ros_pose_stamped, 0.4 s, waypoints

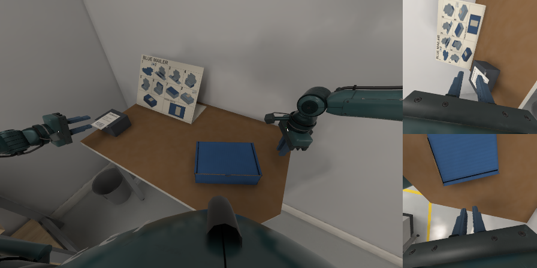R 471 -242 149, 4 1 -100, 100 8 4, 13. L 530 526 162, 87 -36 -34, -32 13 -94, 30. Base. Camera 110 6 574, 70 7 -71, 10 -99 0
right_pose: {position: {x: 0.4712, y: -0.2419, z: 0.1488}, orientation: {x: 0.677, y: 0.736, z: 0.016, w: 0.010}}
right_gripper: {position: 0.0133}
left_pose: {position: {x: 0.5297, y: 0.5265, z: 0.1621}, orientation: {x: -0.454, y: 0.682, z: -0.476, w: 0.319}}
left_gripper: {position: 0.0298}
base: {forward: 0.0000, left: 0.0000, turn_left: 0.000}

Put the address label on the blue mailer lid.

right_pose: {position: {x: 0.4712, y: -0.2405, z: 0.1492}, orientation: {x: 0.677, y: 0.735, z: 0.015, w: 0.010}}
left_pose: {position: {x: 0.5297, y: 0.5280, z: 0.1610}, orientation: {x: -0.454, y: 0.682, z: -0.477, w: 0.318}}
base: {forward: 0.0136, left: 0.0495, turn_left: 0.000}
